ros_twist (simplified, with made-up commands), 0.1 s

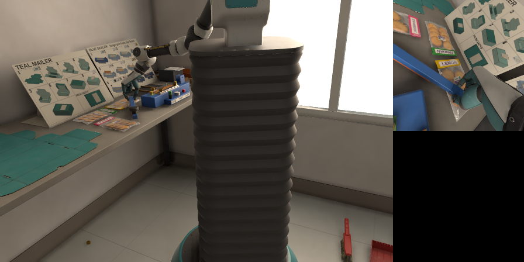R 481 -492 811, 0 0 -100, 97 26 0, 6, tips 15 32 124, 15 62 125, 6 44 69, -10 40 61, -21 40 55. Base. Camera 96 1105 1277, 3 -92 -38, -100 -2 -5

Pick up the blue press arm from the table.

twist: {linear: {x: -0.001, y: -0.001, z: 0.022}, angular: {x: 0.00, y: 0.00, z: 0.00}}
gripper: {position: 0.000}
thumb: {thumb_x: 0.000, thumb_y: 0.000, thumb_z: 0.000}
index: {index_x: 0.000, index_y: 0.000, index_z: 0.000}
middle: {middle_x: 0.000, middle_y: 0.000, middle_z: 0.000}
ring: {ring_x: 0.000, ring_y: 0.000, ring_z: 0.000}
little: {little_x: 0.000, little_y: 0.000, little_z: 0.000}
cmd_vel: {linear: {x: 0.000, y: 0.000}, angular: {z: 0.00}}
